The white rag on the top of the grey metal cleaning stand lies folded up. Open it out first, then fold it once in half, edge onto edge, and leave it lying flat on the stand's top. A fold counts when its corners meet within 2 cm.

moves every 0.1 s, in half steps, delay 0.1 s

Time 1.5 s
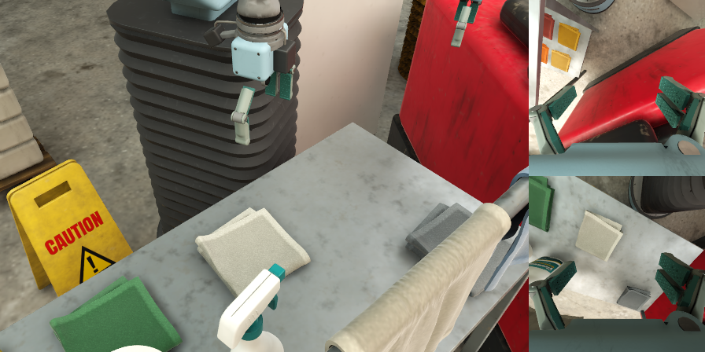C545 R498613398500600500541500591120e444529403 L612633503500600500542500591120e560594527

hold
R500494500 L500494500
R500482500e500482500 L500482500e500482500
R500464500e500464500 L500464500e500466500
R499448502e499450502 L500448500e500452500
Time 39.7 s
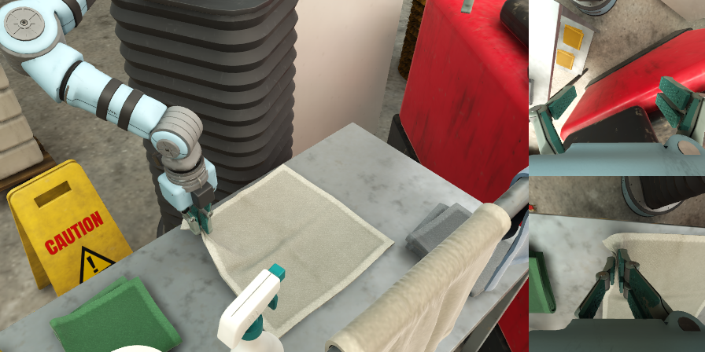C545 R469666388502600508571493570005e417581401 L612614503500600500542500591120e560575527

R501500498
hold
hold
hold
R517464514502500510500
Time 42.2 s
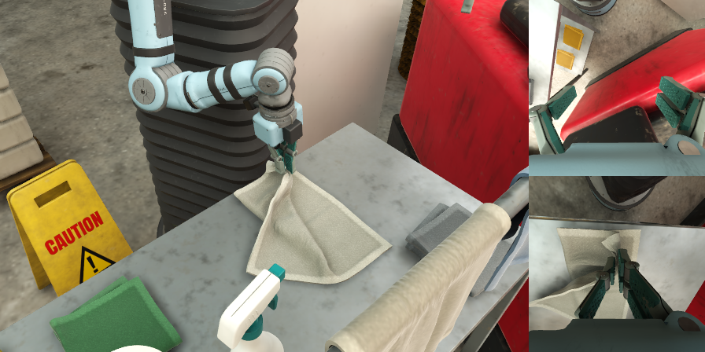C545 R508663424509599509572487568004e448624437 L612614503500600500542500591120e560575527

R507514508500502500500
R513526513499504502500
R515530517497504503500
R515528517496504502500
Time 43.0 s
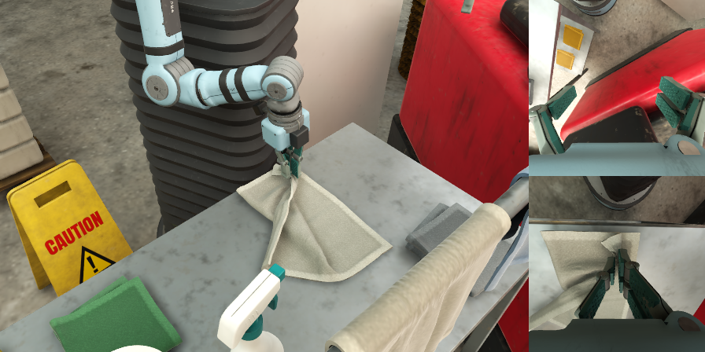C545 R511669427508599507574490566004e452626445 L612614503500600500542500591120e560575527

hold
R505504504501502498522
R512502510501502498525
R524486522501500496500
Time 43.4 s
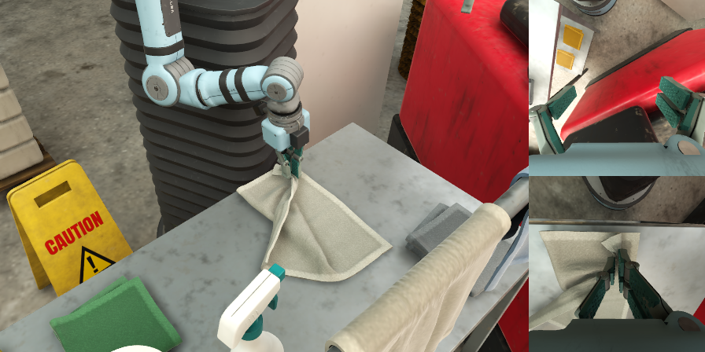C545 R513670428509599507575489566021e453627446 L612614503500600500542500591120e560575527

R530466524501502493523
R518450499502512491500
R501444467503524493500
R484462428503540497500
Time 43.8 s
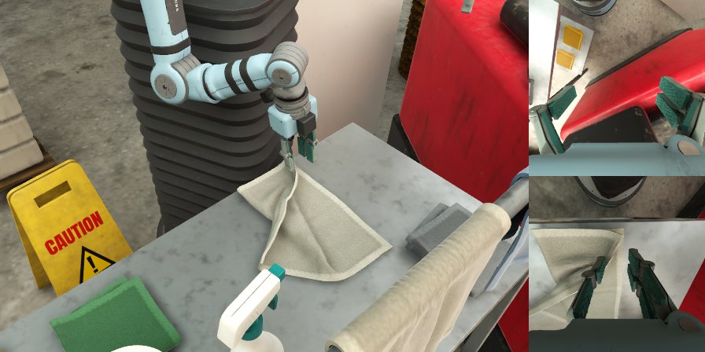C545 R516661428514599507579485559036e455626444 L612614504500600500542500591120e560575527

R474484399504552501504
R469496382503560503500
R469496382503562503500
R471496386502562504500
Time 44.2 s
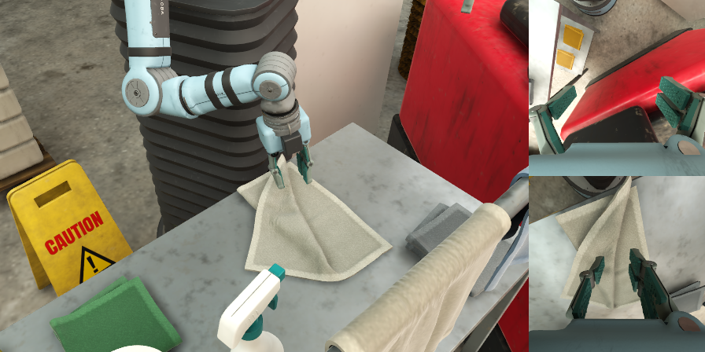C545 R509659403515599504597485519040e446617423 L612614503500600500542500591120e560575528

R471494386501562506504
R471496386499562504500
R474496392497558503500
R483498429497538500500
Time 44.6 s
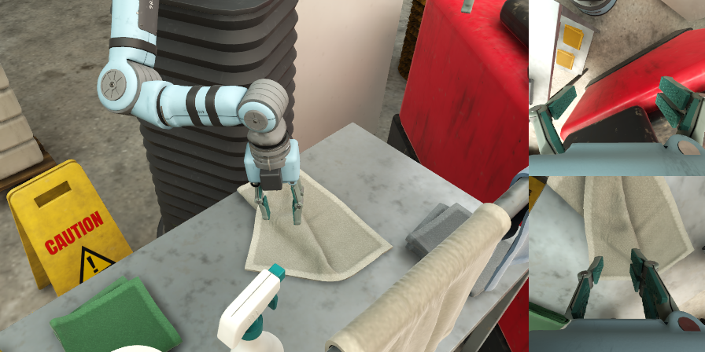C545 R505658384512599500598488482045e444607410 L612614504500600500542500591120e560575528

R493498471497516500500
hold
R499498502
R493504502
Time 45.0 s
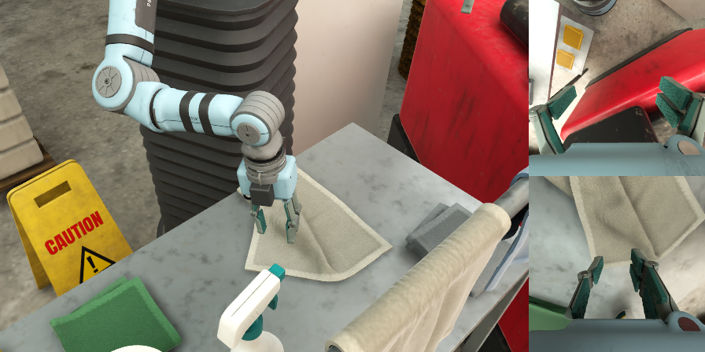C545 R504658380512599498596488475045e444606409 L612614504500600500542500591120e560575527

R472530500499494502500
R449560500500490503500
R446574500500490503500
R459568503499492502500
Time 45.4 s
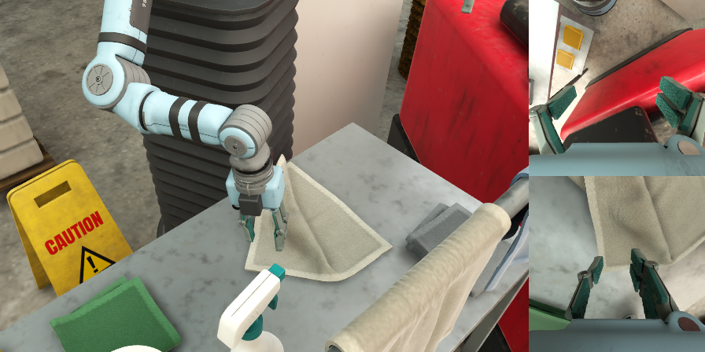C545 R496668380511599499597489480045e438607411 L612614503500600500542500591120e560575528

R479546504
R493520502
hold
hold
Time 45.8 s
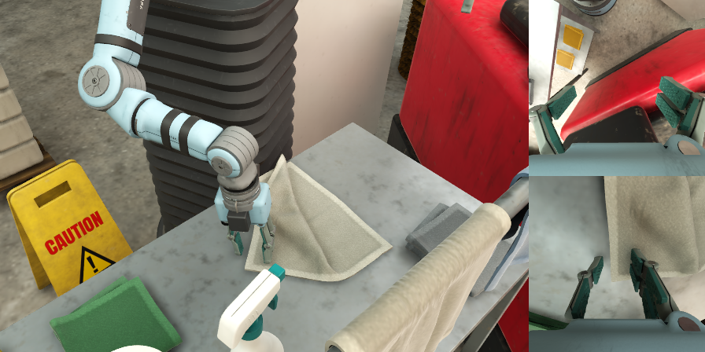C545 R493674380510599498598489482045e437608413 L612614504500600500542500591120e560575528

hold
R500502500500500500489
hold
hold
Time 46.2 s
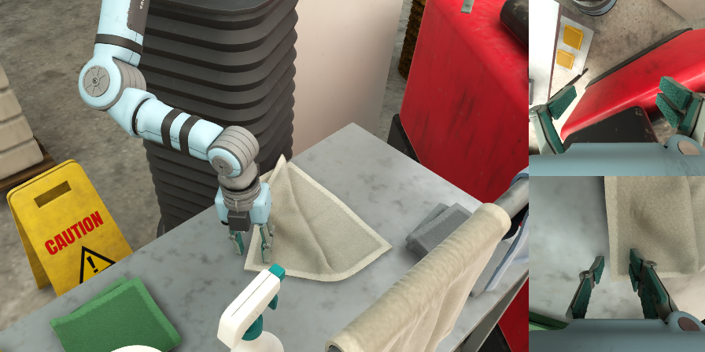C545 R493674380510599498598490482034e437608413 L612614504500600500542500591120e560575527

hold
hold
R502500501500498500500
R502500501500496500490
R500500503500498500490
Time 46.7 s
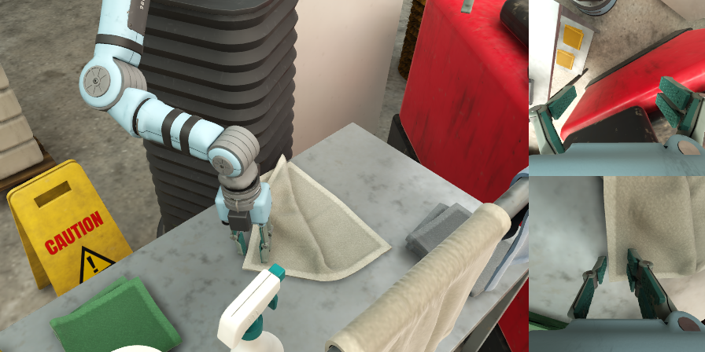C545 R494674381510599498598490483025e437608413 L612614503500600500542500591120e560575527

R500500503500502500490
R500500503500502500490
R500500503500498500490
R500500503500500500493
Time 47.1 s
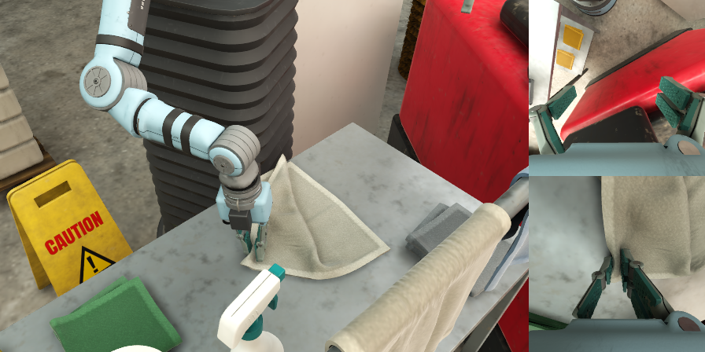C545 R494674381510599498598490483008e437609413 L612614503500600500542500591120e560575528

R500500503500502500495
R500500503500500500500
R499500504
R499500504
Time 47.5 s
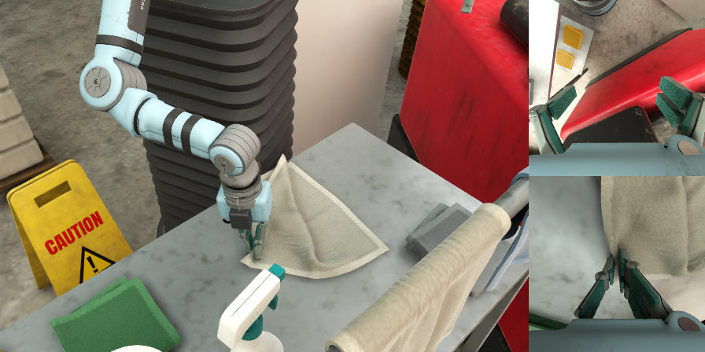C545 R494674382510599498598490483006e437609413 L612614503500600500542500591120e560575527

R502496504500502500500
R512470502
R522446502
R517454501
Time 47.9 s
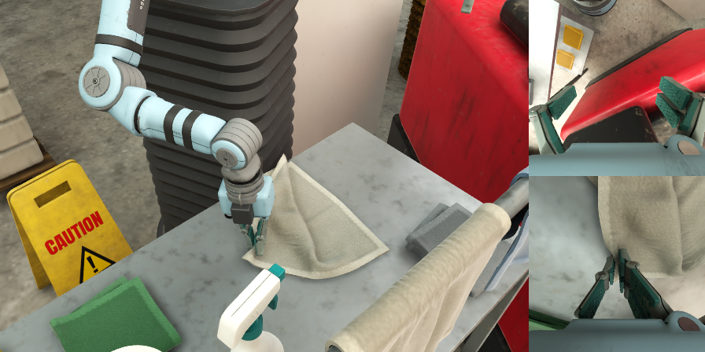C545 R496668382510599498598490482006e437608412 L612614503500600500542500591120e560575527

hold
hold
hold
hold
R526472500502490501500
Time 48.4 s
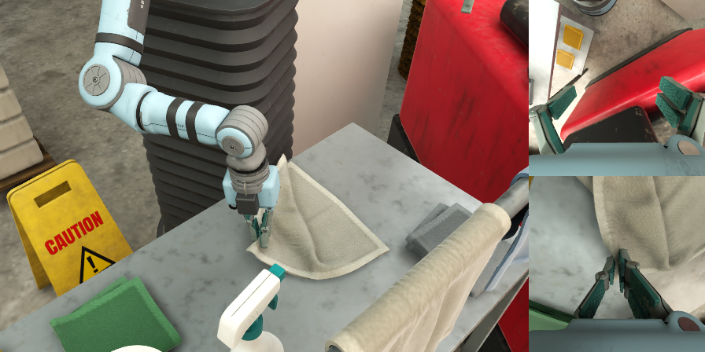C545 R497666382510599498598490482006e438607411 L612614503500600500542500591120e560575527

R551446500502480501500
R567436503500466500500
R575444506500456500500
R582462507500450500500
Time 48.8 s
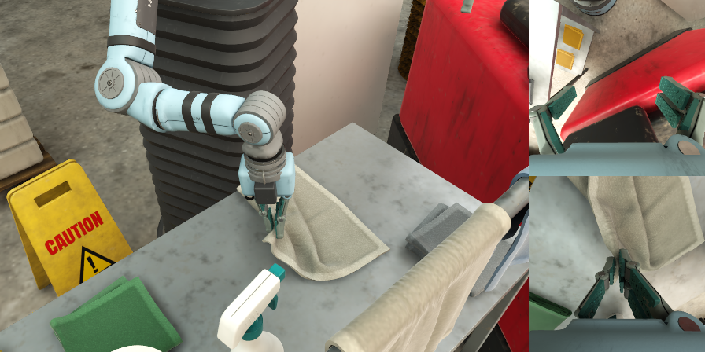C545 R509655383510600501599490503006e451608410 L612614503500600500542500591120e560575527

R589478508500448500500
R588504509498450499500
R585524510497452497490
R578540509497456497500
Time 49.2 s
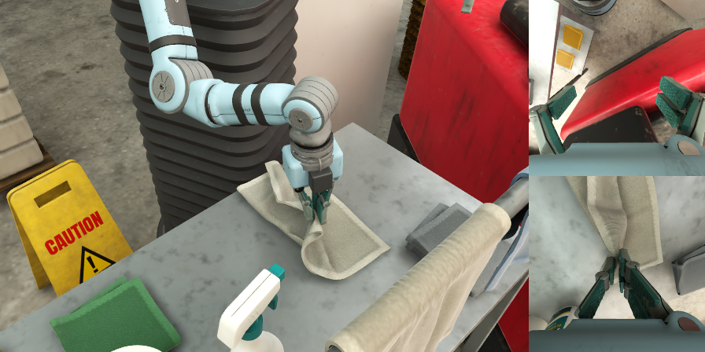C545 R524654384508600505593490534006e473608415 L612614503500600500542500591120e560575527

R573548508497464497500
R566554507497472497500
R559554507497478497500
R536534503498486496500
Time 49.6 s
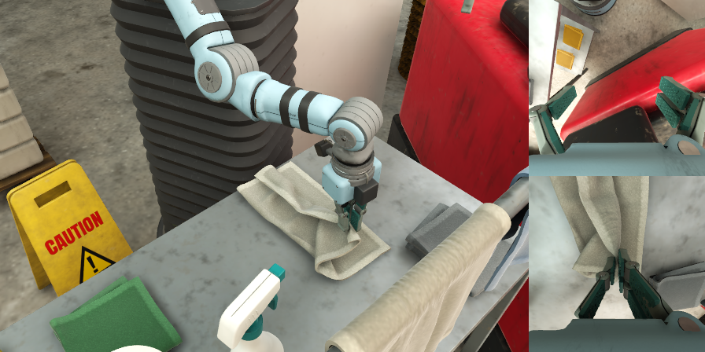C545 R540665386507599507582490557005e489602419 L612614503500600500542500591120e560575527

R514514501
R501502498
hold
hold
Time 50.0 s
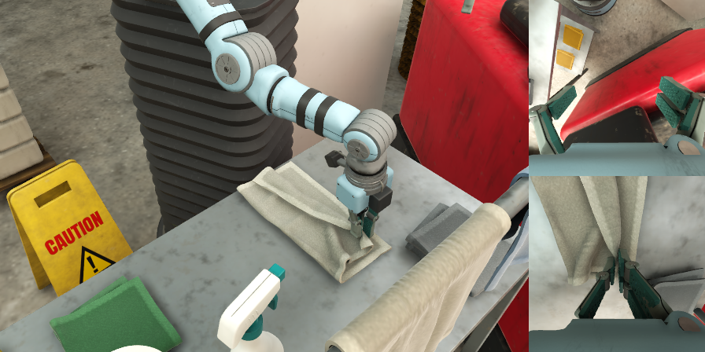C545 R542667386508599507580489559005e490601419 L612614503500600500542500591120e560575527

hold
R492472491
R482444481
R472432475500500500500
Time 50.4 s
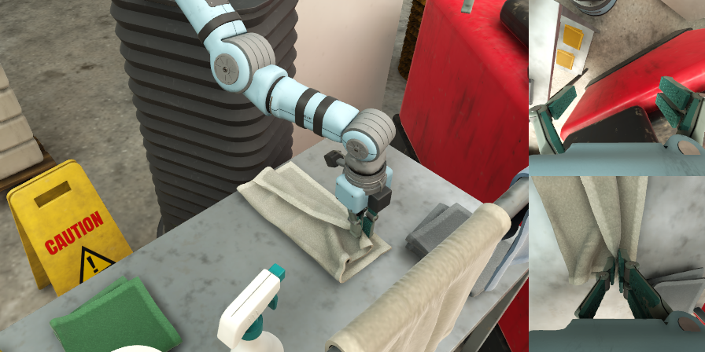C545 R541662384509599506580489559005e488602418 L612614503500600500542500591120e560574527

R467436471
R462446467500500503500
R459456462499500504500
R456464459498500506500
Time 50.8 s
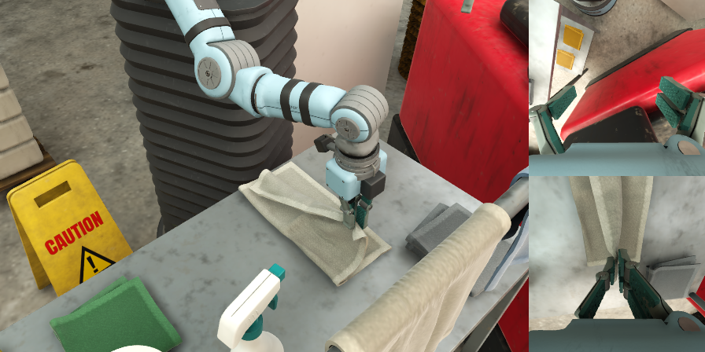C545 R534651379509599505580490559005e482601412 L612614503500600500542500591120e560574528

R456468462
R470480476499500504500
hold
R498500499
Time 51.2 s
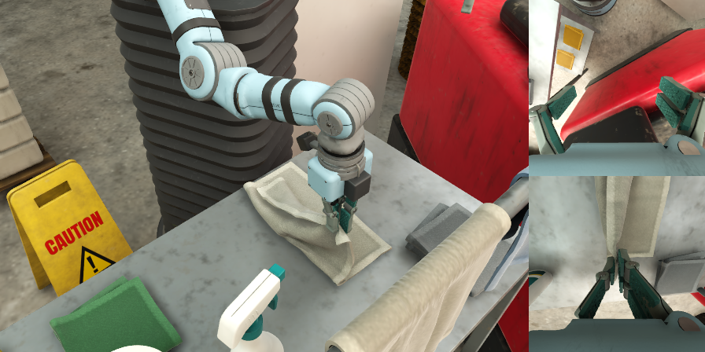C545 R527646372506600505580493559005e479599409 L612614503500600500542500591120e560575528

hold
hold
hold
hold
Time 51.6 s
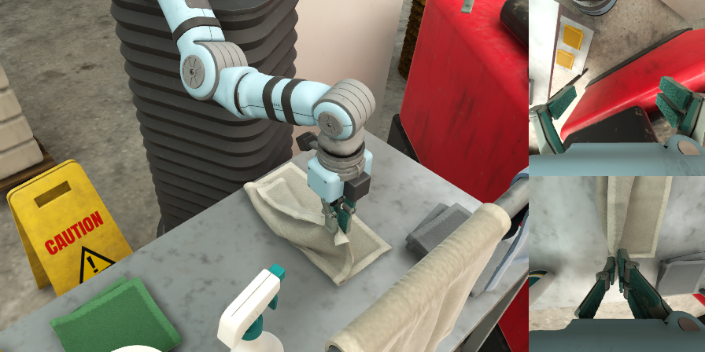C545 R527646372505600504580493559005e479599409 L612614503500600500542500591120e560575528

R476492491499500502500
R453486482496500505500
R439484477495500506500
R441488478495500506500
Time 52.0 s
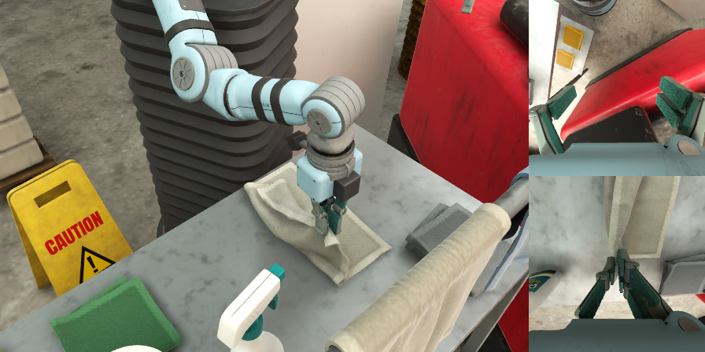C545 R520644369503600502580496559005e473599406 L612614503500600500542500591120e560574527

R458502479497500507500
R478516480
R494516488
hold
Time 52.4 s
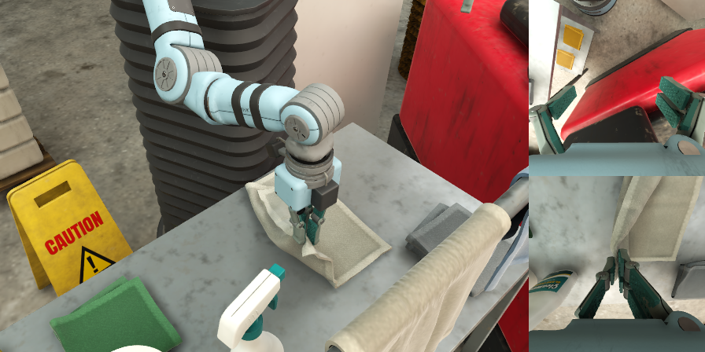C545 R514646365500600501581499559005e470599405 L612614503500600500542500591120e560575528

hold
hold
hold
hold
